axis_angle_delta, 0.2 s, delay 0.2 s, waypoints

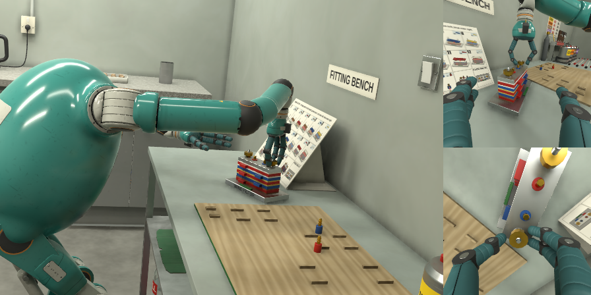R 635 -207 129, 0 0 -100, 89 46 0, 35, tips 0 -26 145, 12 26 146, -12 25 147. L 556 10 129, 42 -90 -9, -91 -42 0, 126, tips 0 75 145, 12 -74 147, -12 -74 147. Base. Camera -487 -1551 583, 55 80 -24, 84 -54 11

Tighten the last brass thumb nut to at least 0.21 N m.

right position: 0.0 0.0 0.0; rotation: 0.00 0.00 1.00 6.5; gripper: 3.4; thumb: 0.0 0.0 0.0; index: 0.0 -0.1 0.0; middle: 0.0 0.0 0.0
left position: 0.1 0.0 0.0
base: 0.0 0.0 0.0
